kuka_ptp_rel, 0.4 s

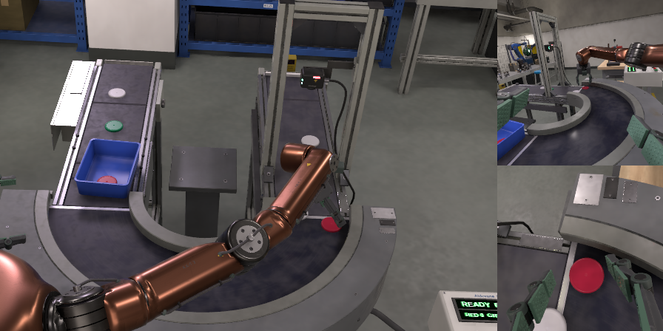R joints 62 68 -25 29 -135 71 37, 682 -817 904, 21 -48 -85, -91 -40 0, 80. L joints 29 8 0 140 -114 79 -34, 409 -47 1121, 35 -93 -7, -88 -31 -36, 138. Torso joints 319. Camera -759 -461 2205, 78 -6 -62, -2 -100 7

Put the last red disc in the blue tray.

R: PTP_REL {A1 -0.15, A2 0.08, A3 -0.02, A4 0.17, A5 0.12, A6 0.01, A7 0.07}
